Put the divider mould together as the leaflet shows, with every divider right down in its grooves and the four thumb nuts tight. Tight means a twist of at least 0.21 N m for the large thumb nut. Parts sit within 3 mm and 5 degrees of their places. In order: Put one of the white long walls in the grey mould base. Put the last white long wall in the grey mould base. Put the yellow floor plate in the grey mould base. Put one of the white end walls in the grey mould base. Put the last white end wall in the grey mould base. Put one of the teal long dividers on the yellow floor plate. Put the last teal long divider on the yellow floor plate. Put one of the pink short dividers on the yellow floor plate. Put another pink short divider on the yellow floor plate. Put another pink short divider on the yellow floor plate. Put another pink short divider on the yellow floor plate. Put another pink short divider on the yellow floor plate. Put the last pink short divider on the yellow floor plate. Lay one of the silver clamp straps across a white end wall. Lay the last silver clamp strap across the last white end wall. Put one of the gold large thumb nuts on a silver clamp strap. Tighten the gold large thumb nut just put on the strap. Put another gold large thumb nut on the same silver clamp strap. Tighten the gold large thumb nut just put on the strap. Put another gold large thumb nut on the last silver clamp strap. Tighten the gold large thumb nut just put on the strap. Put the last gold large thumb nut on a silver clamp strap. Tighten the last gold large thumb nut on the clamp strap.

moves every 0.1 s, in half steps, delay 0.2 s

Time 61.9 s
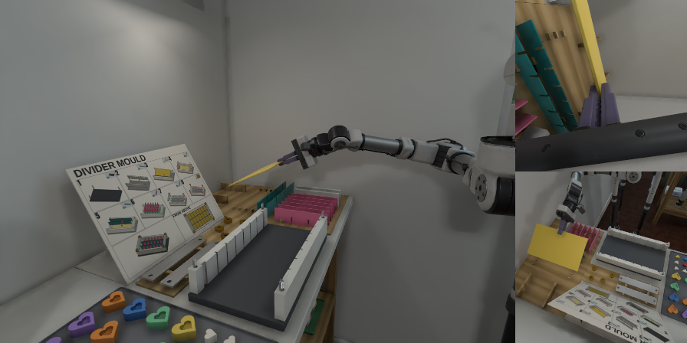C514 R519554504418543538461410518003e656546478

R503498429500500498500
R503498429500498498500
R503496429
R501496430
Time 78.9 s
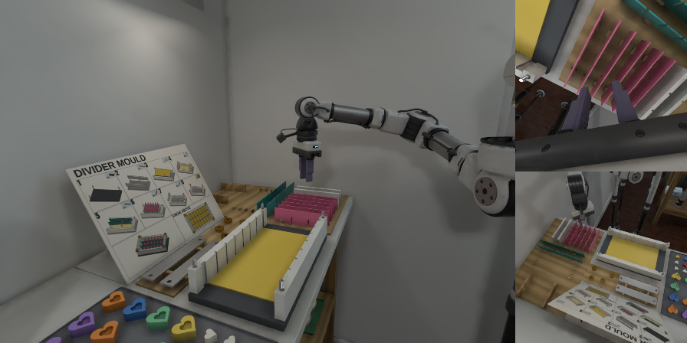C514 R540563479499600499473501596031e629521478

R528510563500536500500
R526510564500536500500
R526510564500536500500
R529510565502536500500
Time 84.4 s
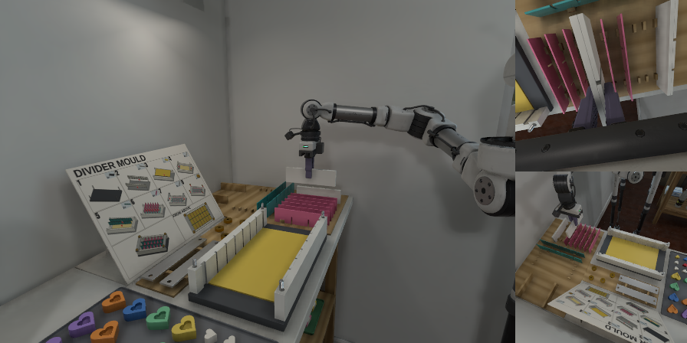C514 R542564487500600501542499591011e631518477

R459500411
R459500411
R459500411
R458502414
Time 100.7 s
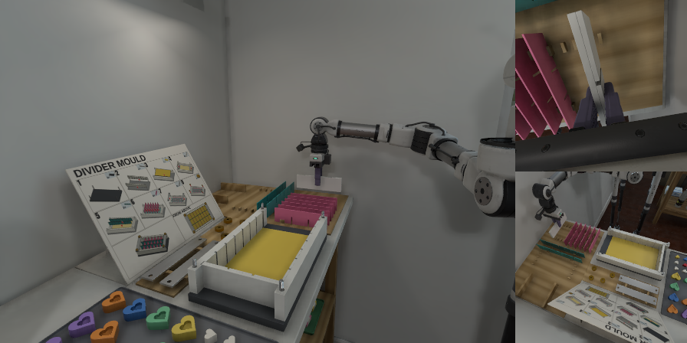C514 R558578521500600500542500591011e638530480

R493460487500492500500
R491470482500486500500
R488482478500478500500
R487490474500470500500
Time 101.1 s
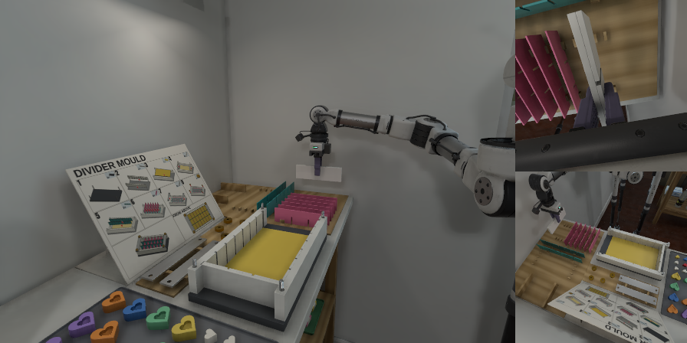C514 R557568519499600500538500592011e637526479

R486494470500466500500
R484496469500464500500
R484498469500462500500
R486500468500462498500
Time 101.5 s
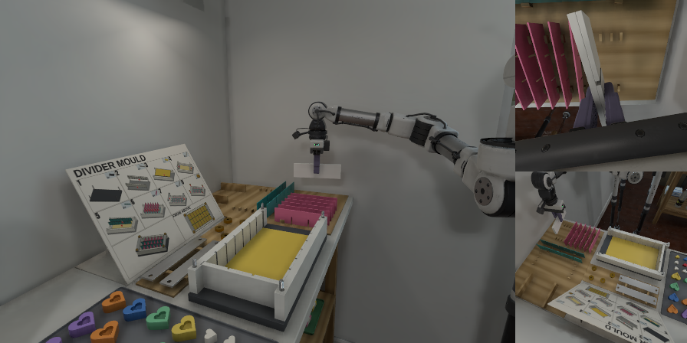C514 R554566513499600501517500598011e636525479

R486500468500464498500
R483498467498464500500
R483496467498464500500
R485496467500464500500
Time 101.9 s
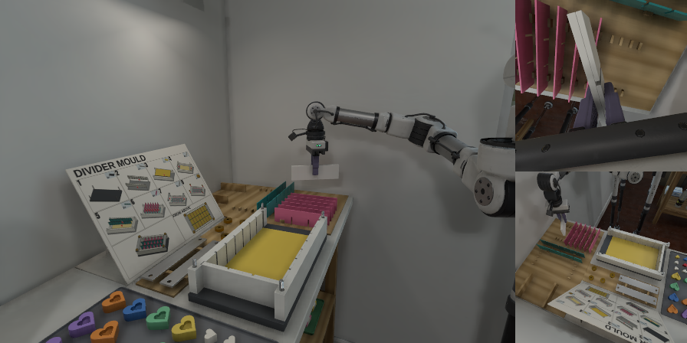C514 R551566506500600500491500600011e635526479

R486498468500464500500
R486498468500462500500e496492499
R484498469500462500500e497480497
R485496467500464500500
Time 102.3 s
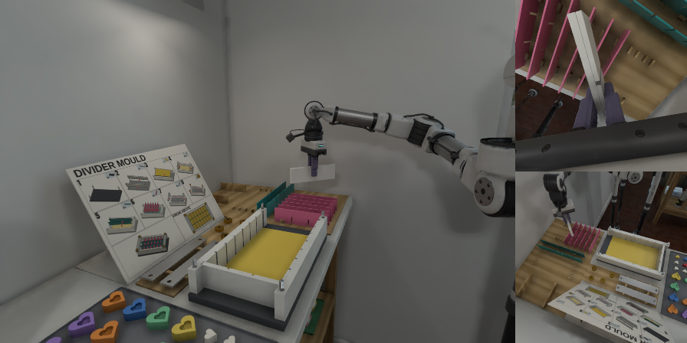C514 R548566500500600500465500594011e634526479

R486498468500464500500
R484498471498464500500
R483496471498464500500
R482496469500464500500
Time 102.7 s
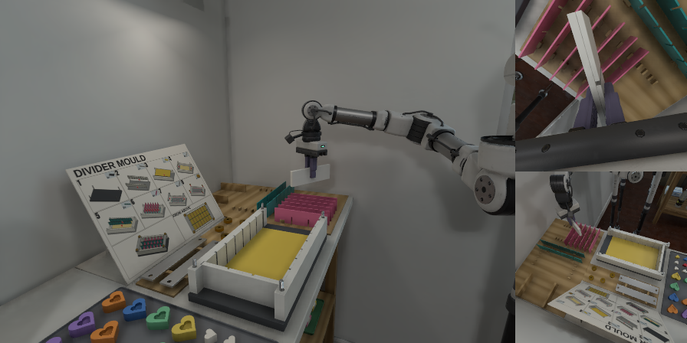C514 R545565493500600500441500581011e632524479

R482498468500462500500
R482498469500462500500
R484498471500464500500
R486498470500464500500
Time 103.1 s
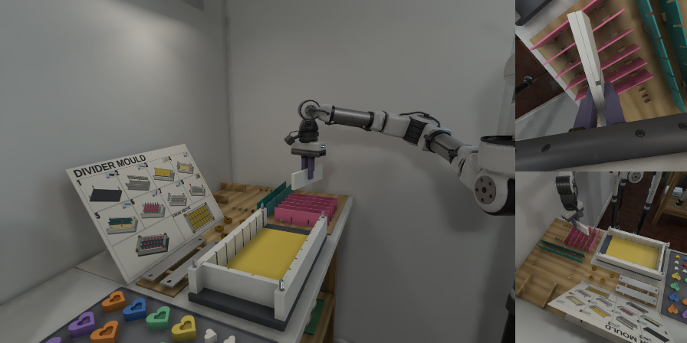C514 R541565487500600500422500563011e629524479

R486498468500464500500
R486498470500464500500
R484500471500464500500
R484500469500462500500
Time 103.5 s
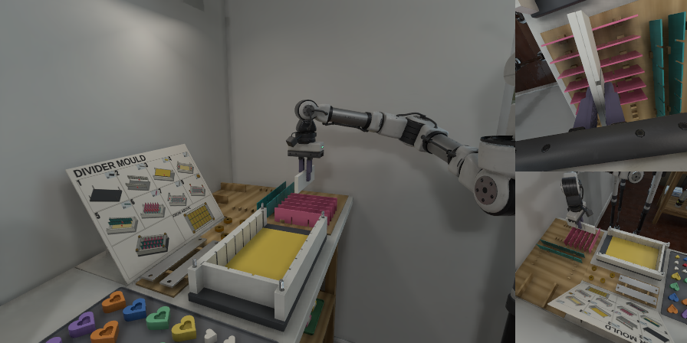C514 R538565480500600500409500540011e626525479

R484500469500462500500
R486500470500464500500e488486495
R487500472500464500500e492474492
R487498472500464500500
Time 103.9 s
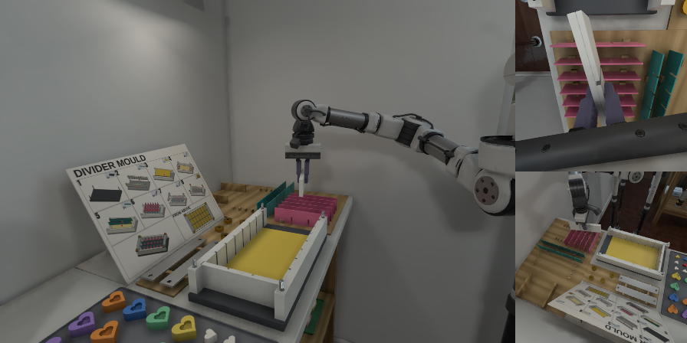C514 R535565474500600500401500515011e623525478

R486498470498464500500
R486498470498464500500
R486496470500462500500
R486496470500462500500
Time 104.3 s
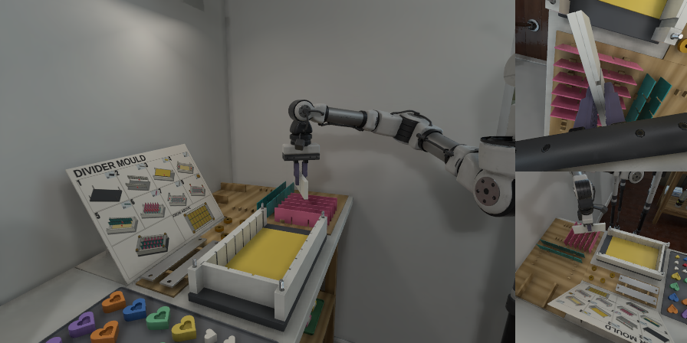C514 R532565467500600499401500485011e620523478

R487498472500464500500
R487500472500464500500
R489500472500464500500
R489498472500464500500
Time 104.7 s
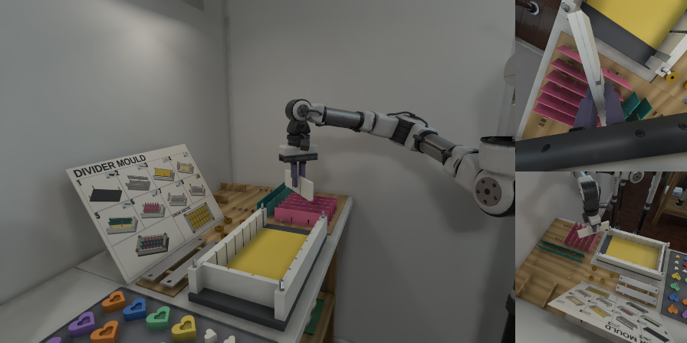C514 R530564462500600499407500463011e616524477

R489498472500464500500
R486498470500462500500
R486498470500462500500
R486500470500464500500
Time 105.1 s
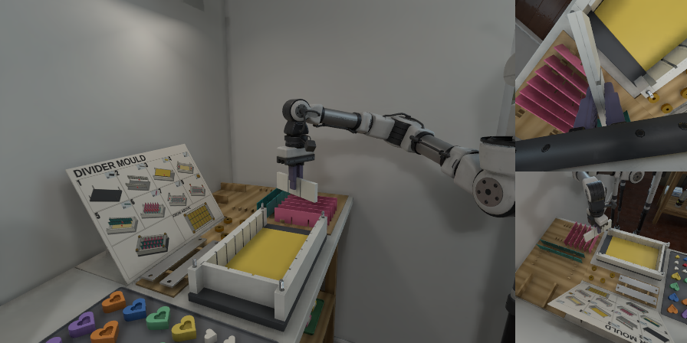C514 R527564456500600500420500440011e612525477

R486502470500466500500e484484492
R487502474500466500500e489470488
R488500476500468500500
R489504480500474500500
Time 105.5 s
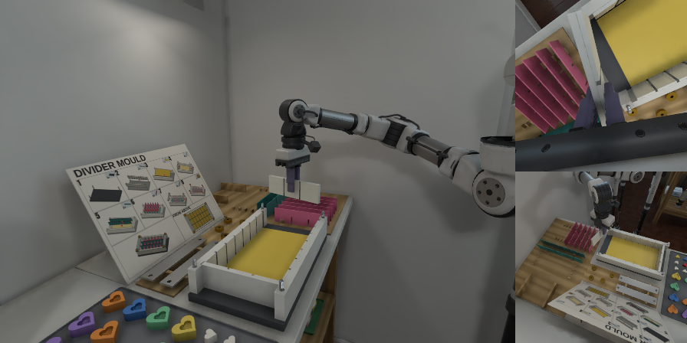C514 R524564450500600500438500421011e609522475

R490508486500478500500
R493512489500484500500
R496514491500490500500
R498518492500492500500
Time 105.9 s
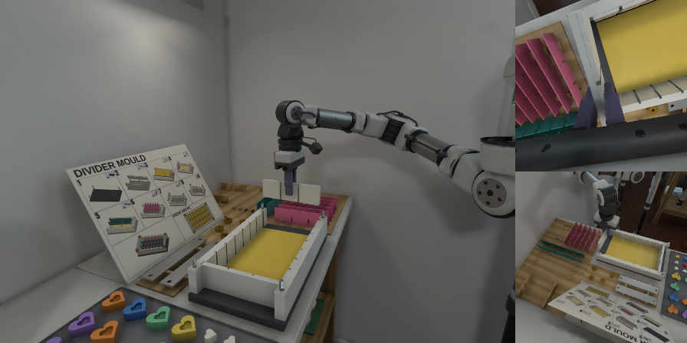C514 R522566446501600500455500411011e606523475

R499522496
R500526498500498500500
R500528500
R500526500
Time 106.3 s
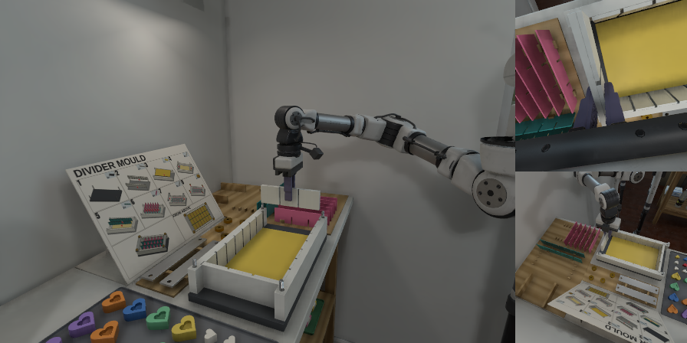C514 R522570445501600500458500409011e606525475

R500518500
R500508500
hold
hold
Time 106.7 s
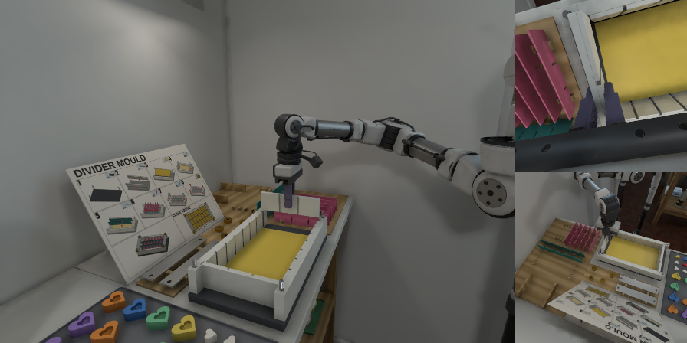C514 R522574445501600500458500409011e606527476

R502504500
R501508498
R502508500
R500506500
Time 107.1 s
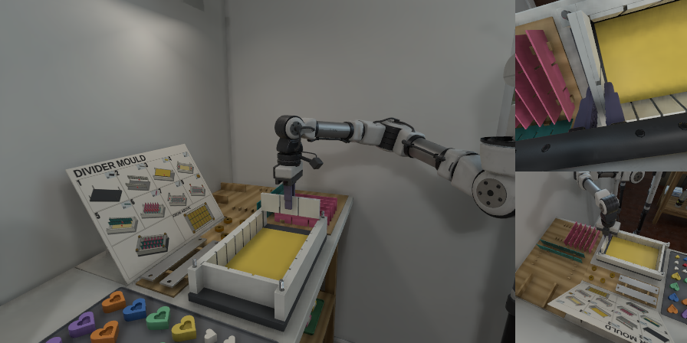C514 R522576445501600500458500409011e606528476

R500506500
R500506500500498500500
R500504500
R498502500
